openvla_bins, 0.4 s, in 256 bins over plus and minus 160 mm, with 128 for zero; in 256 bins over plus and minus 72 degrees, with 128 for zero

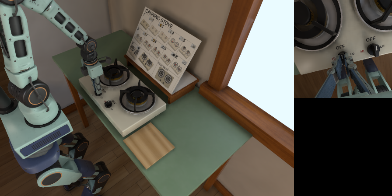R -257 -45 1103, -1 66 75, 62 59 -51, 11. Base. Camera 895, 1 -66 -75

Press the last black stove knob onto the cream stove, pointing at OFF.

128 128 128 128 128 128 39 128 128 128
